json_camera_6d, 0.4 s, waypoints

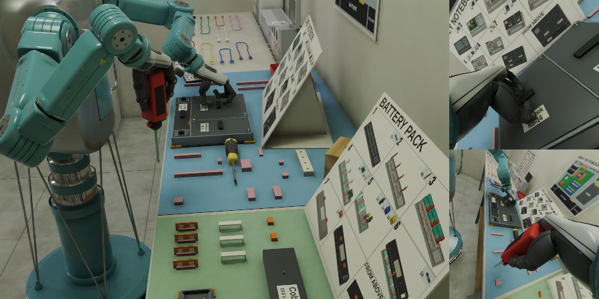R -145 -108 1081, 1 82 58, 58 -48 66, 35, tips 18 13 124, 19 63 125, 6 63 125. L -19 -136 1576, 8 88 47, -99 11 -4, 16, tips 17 -24 106, 18 -66 108, 6 -43 74. Base. Camera 624, -5 -89 -45
{"right": {"position": [-0.145, -0.108, 1.081], "rotation": [-0.815, -0.326, 0.479, 0.579, -0.478, 0.660], "gripper": 0.035, "thumb": [0.018, 0.013, 0.124], "index": [0.019, 0.063, 0.125], "middle": [0.006, 0.063, 0.125]}, "left": {"position": [-0.019, -0.136, 1.576], "rotation": [0.081, 0.462, -0.883, -0.994, 0.106, -0.036], "gripper": 0.016, "thumb": [0.017, -0.024, 0.106], "index": [0.018, -0.066, 0.108], "middle": [0.006, -0.043, 0.074]}, "base": [0.000, 0.000, 0.000]}

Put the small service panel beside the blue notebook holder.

{"right": {"position": [-0.145, -0.109, 1.080], "rotation": [-0.815, -0.325, 0.479, 0.579, -0.478, 0.661], "gripper": 0.020, "thumb": [0.019, 0.057, 0.110], "index": [0.020, 0.034, 0.111], "middle": [0.005, 0.050, 0.119]}, "left": {"position": [-0.021, -0.156, 1.565], "rotation": [0.080, 0.452, -0.888, -0.996, 0.077, -0.051], "gripper": 0.012, "thumb": [0.017, -0.027, 0.106], "index": [0.017, -0.066, 0.107], "middle": [0.006, -0.043, 0.075]}, "base": [0.000, 0.000, 0.000]}
